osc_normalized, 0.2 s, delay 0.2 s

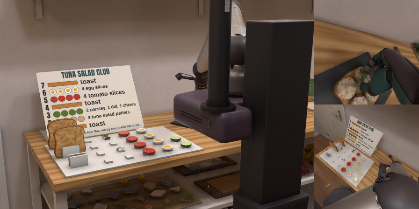R 692 -277 54, 0 0 -100, 81 -59 0, 18, tips 15 23 124, 15 68 125, 7 45 62, -10 43 56, -22 42 51. Base. Camera -831 708 529, 87 -44 -24, -45 -89 -1

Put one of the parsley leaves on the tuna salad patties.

[0.000, 0.000, 0.000, 0.000, 0.000, 0.000, 0.46, -0.001, -0.031, 0.002, -0.002, 0.032, 0.003, 0.000, 0.000, 0.000, 0.000, 0.000, 0.000, 0.000, 0.000, 0.000, 0.000, 0.000, 0.000]
